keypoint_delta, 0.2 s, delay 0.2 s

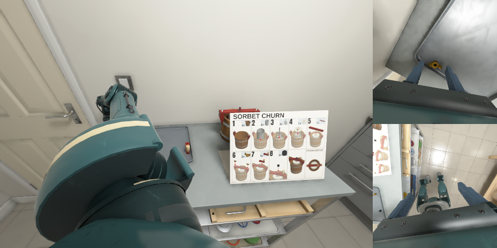R 320 137 -37, 0 100 0, 47 0 -88, 110. L -424 478 605, 0 100 0, 49 0 -87, 54. Base. Head 62 35. Camera 513, 0 57 82, 100 0 0

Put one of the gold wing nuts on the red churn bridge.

R500500500 L500506500500500500500500500 B500500500
